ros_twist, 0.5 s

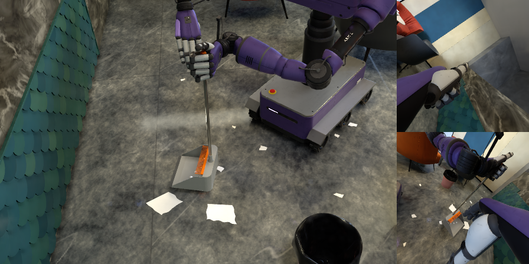R 613 -411 614, 0 0 -100, 64 76 0, 168, tips 26 -19 216, 37 182 218, 7 183 219, -22 184 213, -49 181 180. L 943 -180 857, 86 -50 10, -49 -86 -11, 0, tips 113 -167 140, 39 -80 108, 9 -79 107, -21 -76 105, -51 -83 111. Camera 2016 1059 1975, -49 -53 -69, -68 73 -8

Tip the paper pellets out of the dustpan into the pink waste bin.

right_twist: {linear: {x: 0.000, y: 0.000, z: 0.000}, angular: {x: 0.00, y: 0.00, z: 0.00}}
right_gripper: {position: 0.168}
right_thumb: {thumb_x: 0.000, thumb_y: 0.000, thumb_z: 0.000}
right_index: {index_x: 0.000, index_y: 0.000, index_z: 0.000}
right_middle: {middle_x: 0.000, middle_y: 0.000, middle_z: 0.000}
right_ring: {ring_x: 0.000, ring_y: 0.000, ring_z: 0.000}
right_little: {little_x: 0.000, little_y: 0.000, little_z: 0.000}
left_twist: {linear: {x: 0.002, y: 0.161, z: 0.103}, angular: {x: -0.02, y: 0.00, z: 0.01}}
left_gripper: {position: 0.000}
left_thumb: {thumb_x: 0.000, thumb_y: 0.002, thumb_z: 0.001}
left_index: {index_x: 0.000, index_y: 0.002, index_z: -0.004}
left_middle: {middle_x: 0.000, middle_y: 0.000, middle_z: 0.000}
left_ring: {ring_x: 0.000, ring_y: 0.001, ring_z: -0.002}
left_little: {little_x: 0.000, little_y: 0.000, little_z: 0.000}
